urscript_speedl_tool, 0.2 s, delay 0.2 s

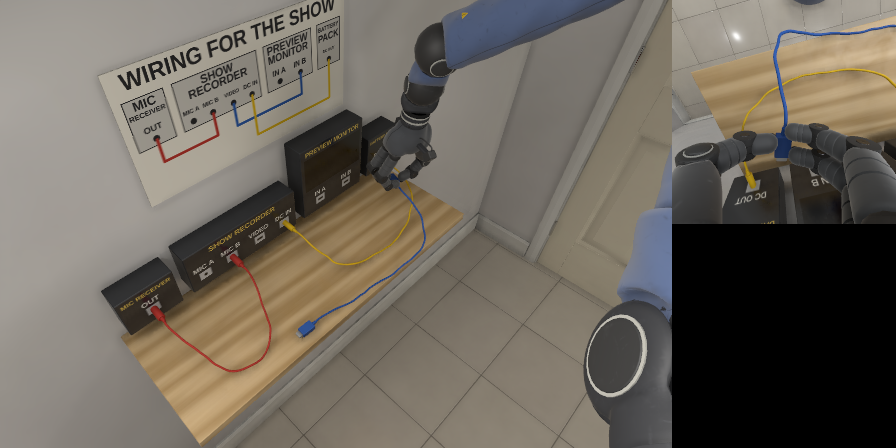R 140 713 827, -12 99 7, -89 -7 -45, 10, tips 0 -19 159, 15 10 161, -15 17 161. Base. Camera 850, 0 72 69, 100 0 0

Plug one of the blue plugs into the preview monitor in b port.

speedl(in_tool([-0.053, 0.066, 0.071, -0.13, 0.04, -0.54]), a=5)
rq_move(255)
set_thumb([0.000, 0.000, 0.000])
set_index([0.000, 0.000, 0.000])
set_middle([0.000, 0.000, 0.000])
set_base([0.000, 0.000, 0.00])
